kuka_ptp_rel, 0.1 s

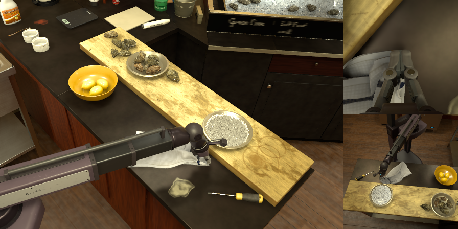R joints 65 115 122 -10 -67 -155, 350 -734 -8, 1 -42 -91, -100 -3 0, 0. Torso joints 669. Camera -454 -525 1093, 69 -3 -72, 2 -100 6

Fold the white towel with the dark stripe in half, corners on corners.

PTP_REL {A1 0.07, A2 2.3, A3 2.3, A4 0.60, A5 -1.60, A6 -0.31}
GRIP(0.1)
SET_torso({t1 1.6})
